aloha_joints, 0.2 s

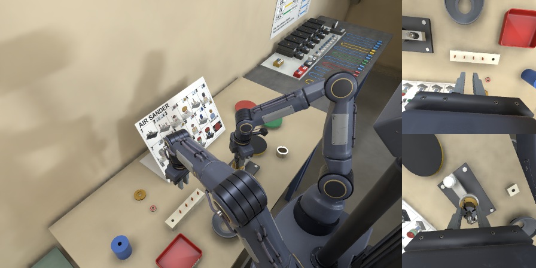R joints -9 23 14 108 -27 61 -21, 405 -116 107, 0 0 -100, -86 51 0, 32. L joints -25 29 -11 87 -14 70 20, 488 133 151, 0 0 -100, 1 100 0, 17. Torso joints 480. Base. Camera 89 508 969, 44 -54 -72, -77 -63 -1
[-0.433, 0.514, -0.198, 1.515, -0.253, 1.220, 0.341, 0.16, -0.165, 0.400, 0.248, 1.880, -0.478, 1.069, -0.363, 0.29, 0.480, 0.000, 0.000, 0.000]

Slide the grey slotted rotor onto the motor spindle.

[-0.433, 0.515, -0.198, 1.514, -0.252, 1.220, 0.341, 0.16, -0.160, 0.408, 0.244, 1.889, -0.483, 1.050, -0.363, 0.19, 0.480, 0.000, 0.000, 0.000]
